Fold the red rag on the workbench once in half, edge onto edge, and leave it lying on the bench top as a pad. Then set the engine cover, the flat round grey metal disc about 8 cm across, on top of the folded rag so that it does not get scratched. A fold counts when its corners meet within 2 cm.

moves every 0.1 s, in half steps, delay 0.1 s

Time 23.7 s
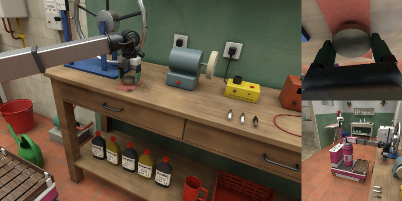C529 R483589461500600500593500463077e460545451

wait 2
R500500500
R500506500
R498508500
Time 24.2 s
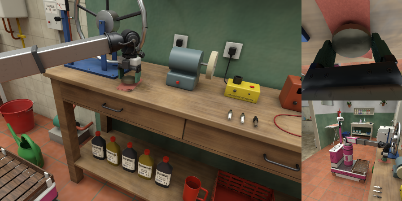C529 R483590461500600500593500463077e460545450

R498508502
R498508502
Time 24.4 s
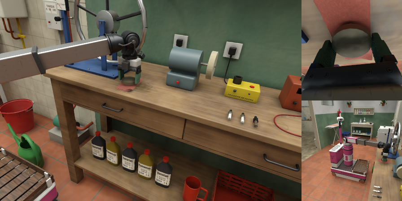C529 R483591461500600500593500463077e460547450

R500508502
R498508500
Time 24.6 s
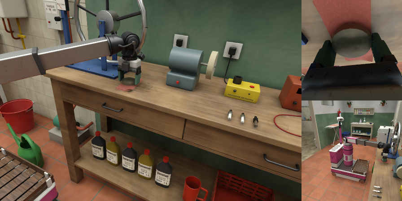C529 R483592461500600500593500463077e460548450

R498508500
R498508500
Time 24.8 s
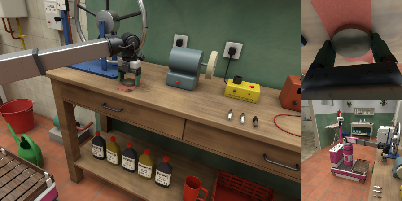C529 R483593461500600500593500463077e460549450

R500508502
R500496502
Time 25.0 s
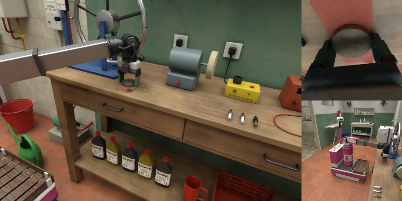C529 R483594461500600500593500463077e460549450

hold
hold
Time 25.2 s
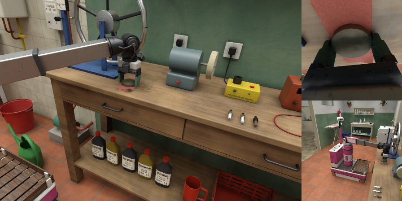C529 R483594461500600500593500463077e461549450

hold
R498498500
hold
R500498500500500500517
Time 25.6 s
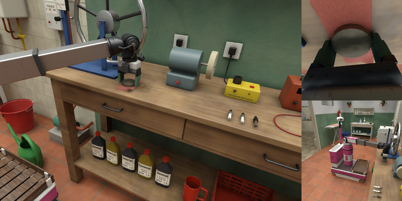C529 R483594461500600500593500463077e460549450

hold
hold
R498498502
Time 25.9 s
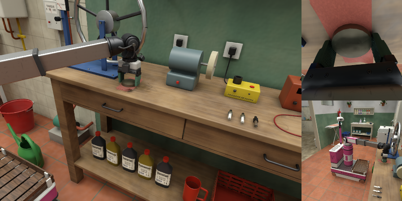C529 R483594461500600500593500463088e460549450

R498494502
R498482502
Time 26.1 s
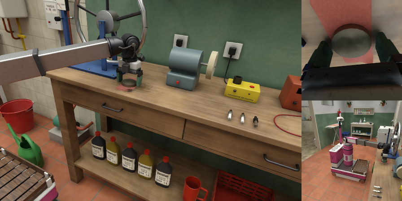C529 R483594461500600500593500463094e460549450

R498466500
R498448498
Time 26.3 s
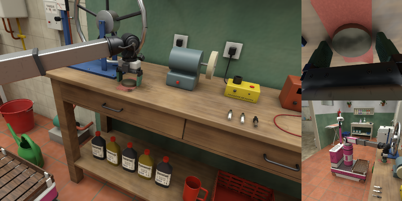C529 R483593461500600500593500463094e460548450

R494436490
R486434474
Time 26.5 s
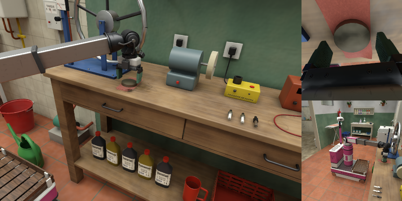C529 R482588460500600500593500463094e460544450

R478436460
R474446452
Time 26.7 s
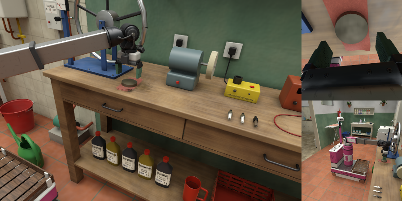C529 R482581458500600500593500463094e459538448

R476456454
R480468462
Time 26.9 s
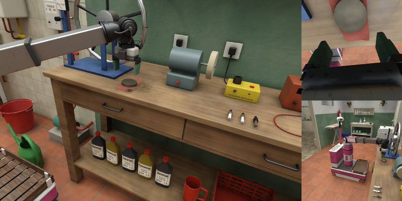C529 R479576453500600500593500463094e457533444

R486478474
R490488486
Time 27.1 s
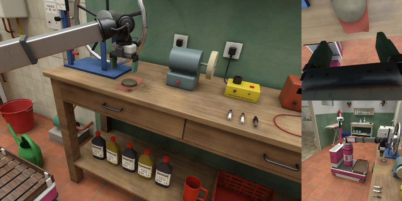C529 R477573449500600500593500463094e455531440

hold
hold
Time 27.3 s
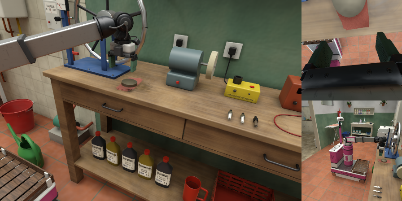C529 R476571447500600500593500463094e454529438

hold
hold
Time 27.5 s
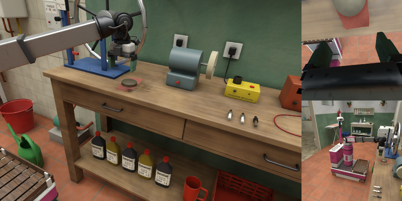C529 R476571447500600500593500463094e454529438

hold
hold
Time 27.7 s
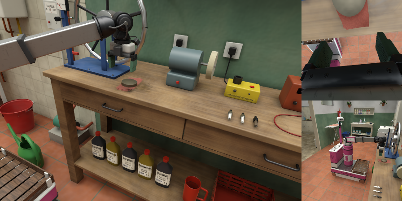C529 R476571447500600500593500463094e454529438

hold
hold
